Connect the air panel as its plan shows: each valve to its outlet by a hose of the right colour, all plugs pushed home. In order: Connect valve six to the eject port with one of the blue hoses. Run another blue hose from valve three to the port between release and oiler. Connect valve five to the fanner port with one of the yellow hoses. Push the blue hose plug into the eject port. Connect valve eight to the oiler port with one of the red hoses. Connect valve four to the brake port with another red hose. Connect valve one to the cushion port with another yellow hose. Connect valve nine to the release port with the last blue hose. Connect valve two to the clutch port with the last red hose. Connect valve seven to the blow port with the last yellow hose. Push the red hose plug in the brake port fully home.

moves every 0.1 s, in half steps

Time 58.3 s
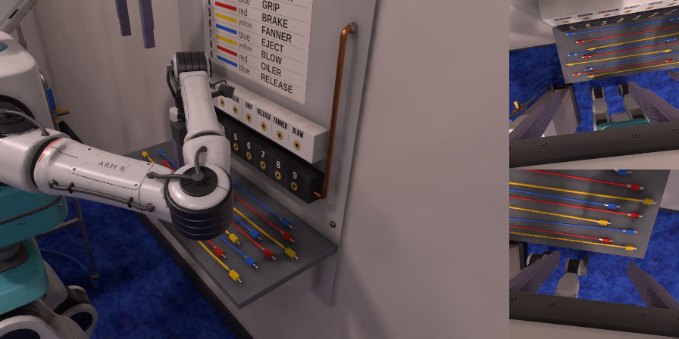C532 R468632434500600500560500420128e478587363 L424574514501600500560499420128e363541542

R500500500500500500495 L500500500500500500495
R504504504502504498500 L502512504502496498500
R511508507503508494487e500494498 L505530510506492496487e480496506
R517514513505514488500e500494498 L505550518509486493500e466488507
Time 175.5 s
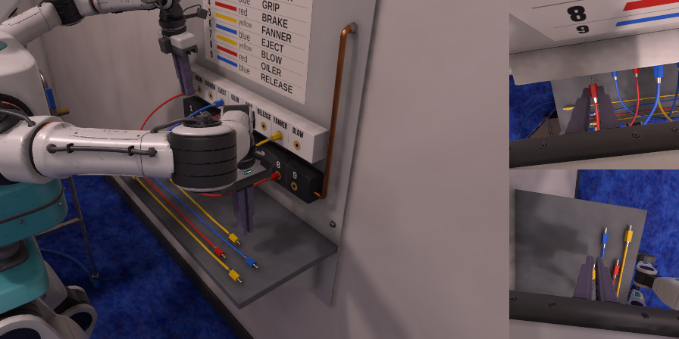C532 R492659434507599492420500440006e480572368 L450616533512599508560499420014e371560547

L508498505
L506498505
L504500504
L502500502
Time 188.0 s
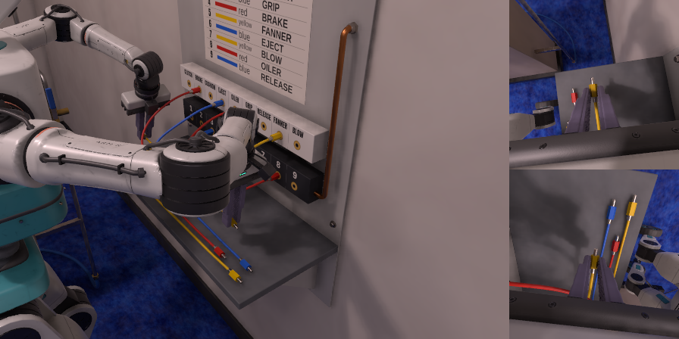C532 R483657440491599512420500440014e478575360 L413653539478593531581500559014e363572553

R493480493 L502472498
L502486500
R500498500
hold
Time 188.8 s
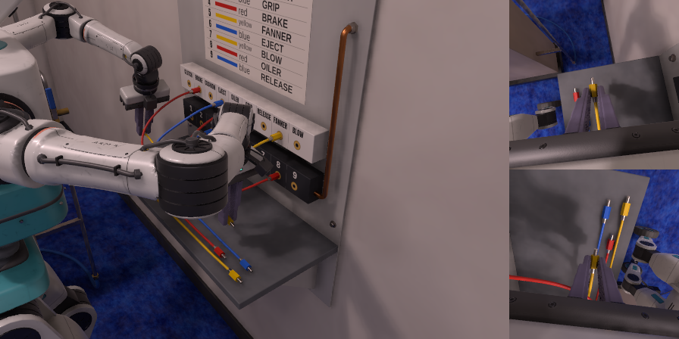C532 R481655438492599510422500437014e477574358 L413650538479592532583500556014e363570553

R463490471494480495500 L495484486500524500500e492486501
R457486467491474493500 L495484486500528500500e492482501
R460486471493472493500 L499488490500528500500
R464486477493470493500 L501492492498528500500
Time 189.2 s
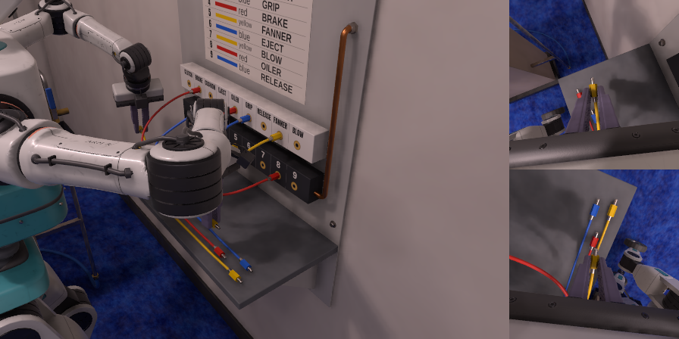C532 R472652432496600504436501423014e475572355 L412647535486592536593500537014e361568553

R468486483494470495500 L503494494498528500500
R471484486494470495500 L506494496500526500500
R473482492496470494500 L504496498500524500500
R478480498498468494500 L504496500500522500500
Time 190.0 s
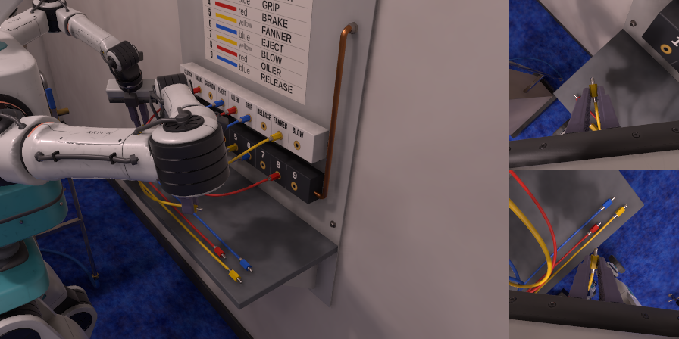C532 R462641432506600499479501402014e477567359 L414645535500593538600500501014e357566555

R480452526500468494500 L512498505500520500500
R478450530500468496500 L512498505500520500500
R477450532500468496500e501464540 L512498505500520500500
R475448536500470498500 L513496507500522500500
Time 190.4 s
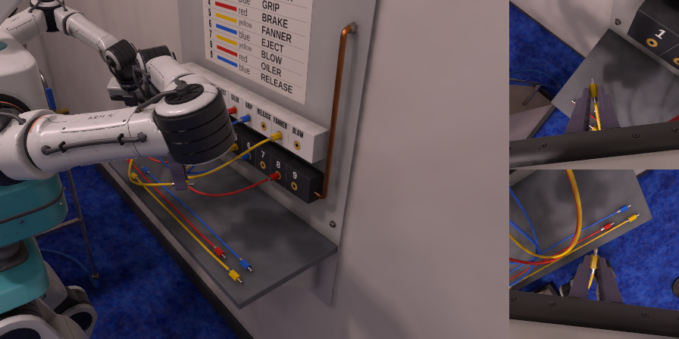C532 R457629439510599501504500400014e478560367 L417645536506593537599500485014e355566555

R473442542502470500500 L513496507500522500500
R474438552504470502500 L515496507500522498500
R477440562506470502500 L517496509500522498500
R478442568508472501500 L517494509500522500500
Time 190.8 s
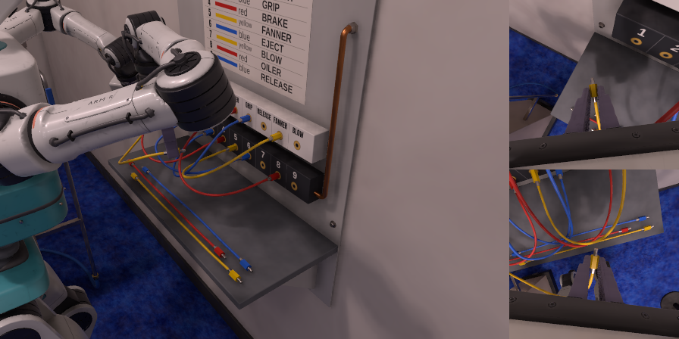C532 R452616451509599506527504404014e477553378 L421644537513593536595499468014e352566556

R476454572510474503500e494478547 L519494508500524500500
R478466574510474505500e494484547 L519492508500524500500
R481476582513476507500e498496546 L521492508500526500500
R483480588515478509500 L523494508500528500500
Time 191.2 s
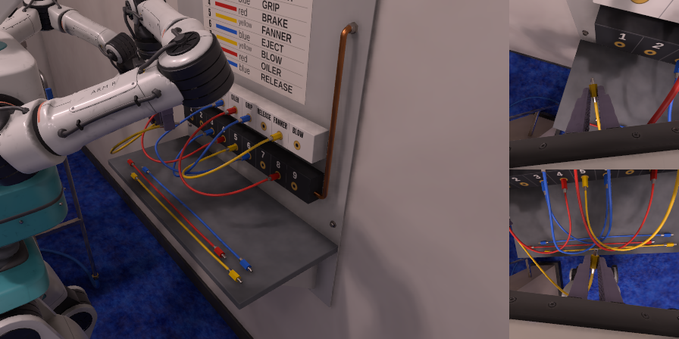C532 R447609469502599516544513411014e476550389 L425642539519593532586500449014e350566556

R487486587517480509500 L523494510500528500500
R489492589517482509500 L523496508500526498500
R493498591517486509500 L523496506500522498500
R497504591517488509500 L523498506500520500500
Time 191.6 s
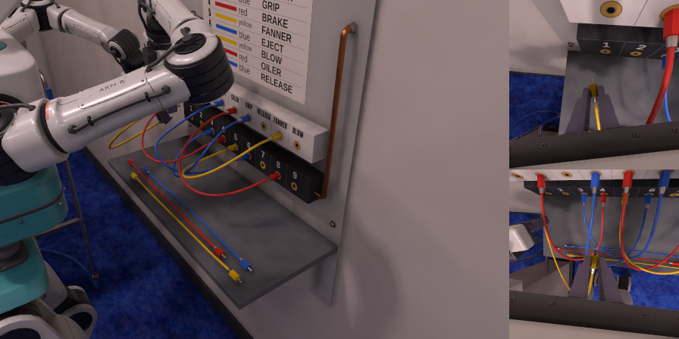C532 R446607489493596527554526420014e476553400 L430641541526593528575499434014e348566557

R505510588515490507500 L522500504500518500500
R513512583510494505500e490516549 L522500504502516500500
R521520581506498505500e488516549 L522500504502514500500e508494497
R528526576504500504500 L522504504500514500500
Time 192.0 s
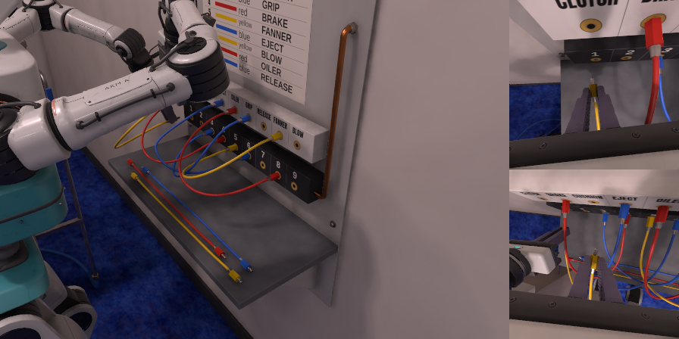C532 R449611507487594532556534425014e474558412 L435641542529592525566500425014e350566557

R540528571504500500500 L525506508500514500500
R547526562 L523506512500512500500
R540518547 L521504512500508498500
R531510532 L515504509500506498500
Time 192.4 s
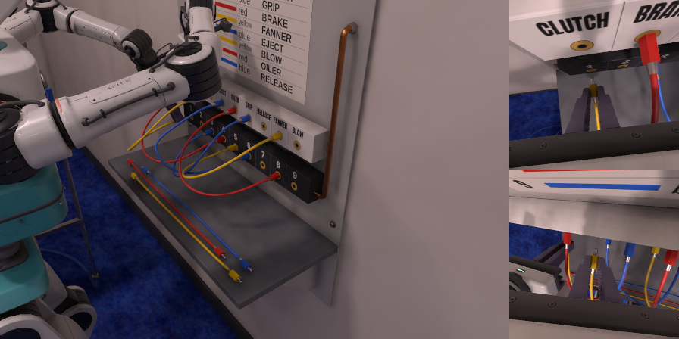C532 R458615520487593533557534425014e471562423 L440643545531592523560500420014e351567556

R517504517 L508500503
L502500502500500500500
L500500500
hold
R502500500
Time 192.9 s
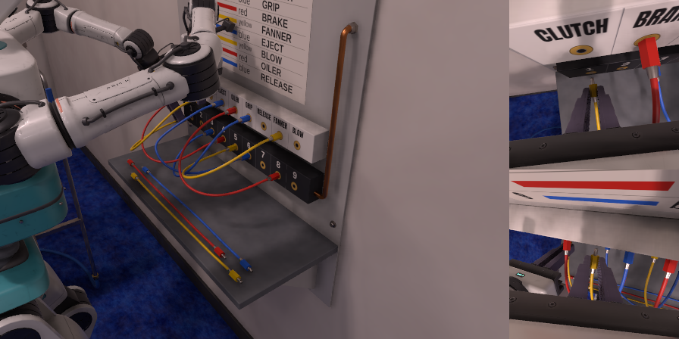C532 R459616521488593533557534425014e470563425 L441643545531592522560499420014e352567556

R504500504 L502500502
R506498505 L506498503
R507498507 L508498505
R507500507 L506500505
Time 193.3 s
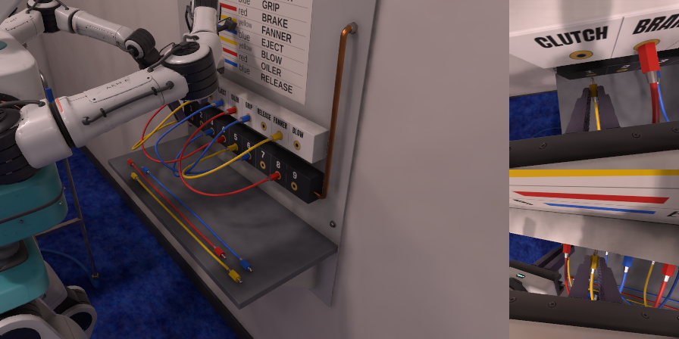C532 R461616522488593533556534425014e469563426 L442643546531592522560500420014e353567556

hold
R502500504 L502500502
R504500504 L504500504
R504500504 L504500504
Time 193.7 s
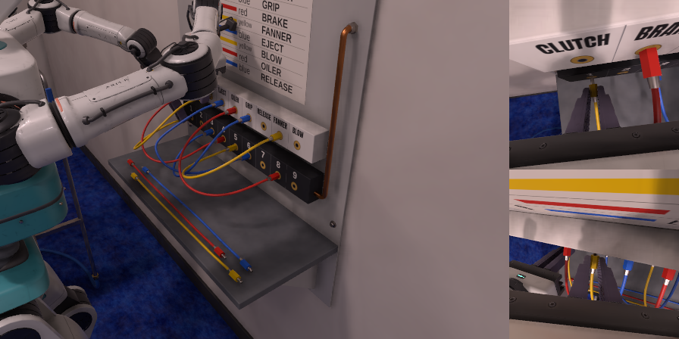C532 R462616523488593533557534425014e468563427 L443643546531592523560500420014e353567556

R504500504 L504500504
R504500504 L504500504
hold
hold
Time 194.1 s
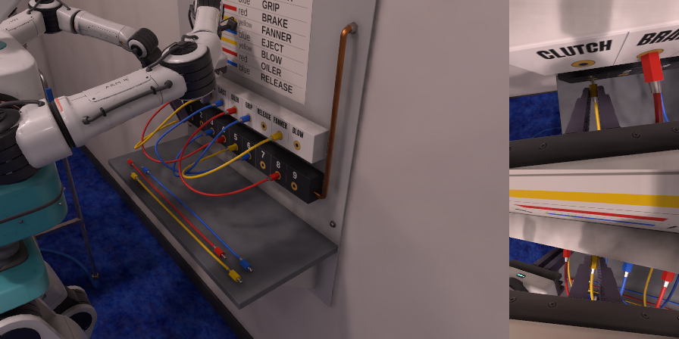C532 R462616523487594533557534425014e468563427 L443643547531592522560500420014e353568556

R504500502
R506500503 L506498503
R509500507502502500500 L509498507
R511500509 L511500509502500498500
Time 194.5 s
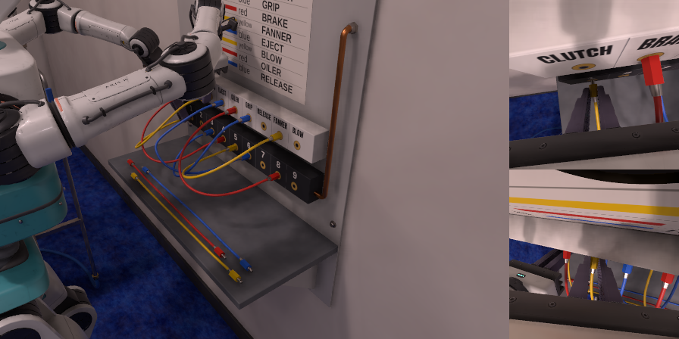C532 R463616524487593533556535425014e468563428 L444643547530593522560500420014e354568556

R513500509502502498500 L513500509
R515500509 L513500511
R517500513 L515500513502500496500
R519500514504502496500 L519500514
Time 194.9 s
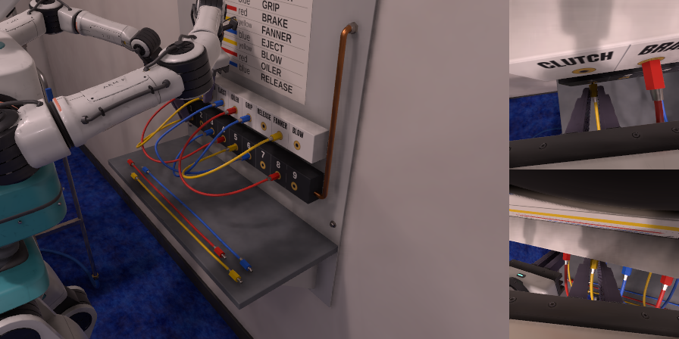C532 R463616524487594533556534425014e467564429 L445643548531592522560500420014e355568555

R521500514506502496500 L521500516504500496500
R519500514 L521500516504500496500
R521500516 L522500518503500494500
L524500518
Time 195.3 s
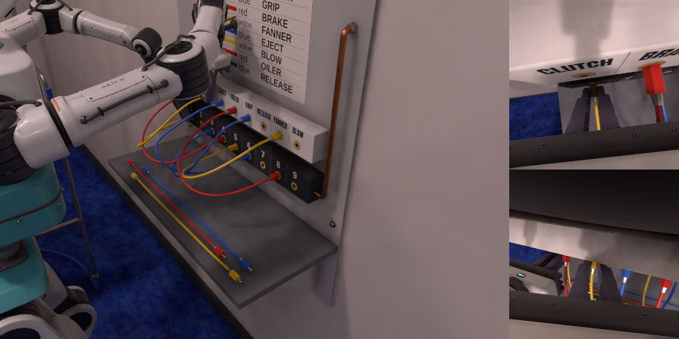C532 R464616525487594533557534425014e466564430 L445643548530593523559500420014e356568555

R521500516506504496500
hold
hold
R517500513 L519500514
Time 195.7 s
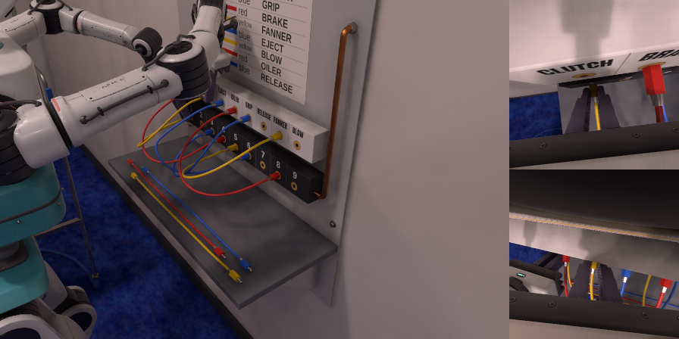C532 R464616525488594533557534425014e466564430 L445643548530593523560500420014e356568555

R511500509504502498500 L513500511502500494500
R506500503 L508500505502500496500
R502500500502502500500 L504498502502500498500
R498500496 L500498498500500498500
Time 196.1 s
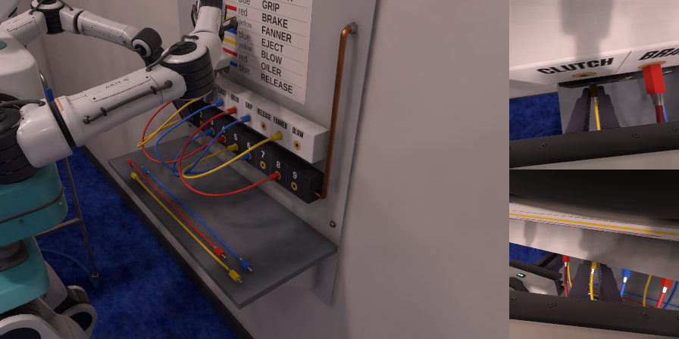C532 R464616525488593534556535425014e468564428 L445643548531592523560500420014e355568556

R493500493500500502500 L496498496
R491500493 L494498495500500500500
hold
hold
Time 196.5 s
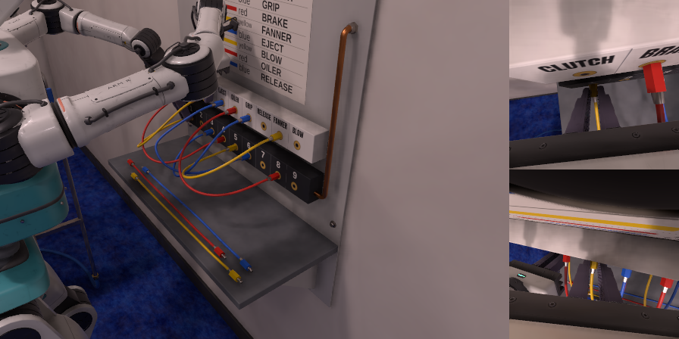C532 R464616525488593535556536425014e468564427 L445643548531592523559500420014e354568556

R496500494496498500515 L496498496498500502515
R498500496496498500512 L498498498498500502512
hold
R498496496 L498496496
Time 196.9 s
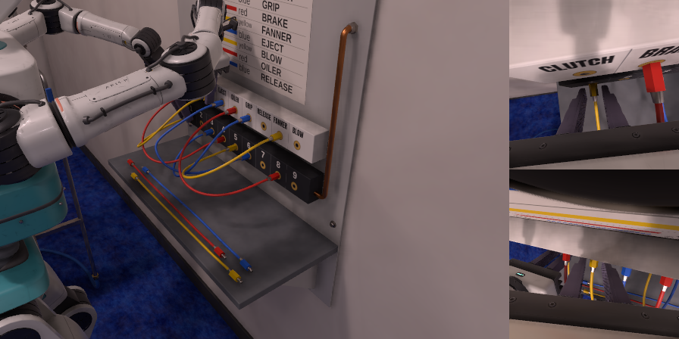C532 R463616524488593534557534425029e468564428 L445643548531593522559499420026e354568556

R500480494 L494480495
R503460488 L487464491
R504450470500502500500 L479456486
R504450455498502498500 L476456482500496500500
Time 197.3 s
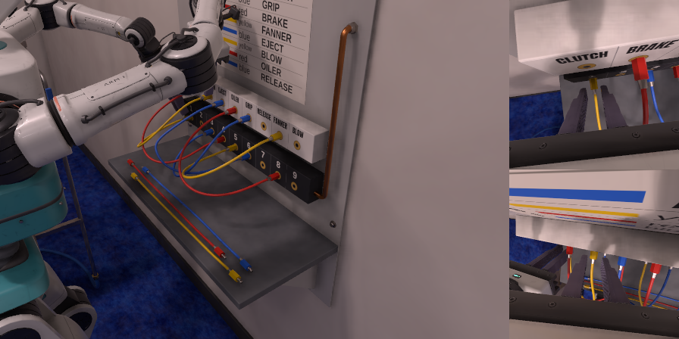C532 R464607519488593534556534425026e469560425 L442635546531592522560499420026e352565556

R507458435493506491500 L473464484498490502500
R508468421489510485500 L471476488496482504497e496478496
R511480413487512483500 L469484491495474506507
R517488410487514483500e509464443 L469488491493468509505
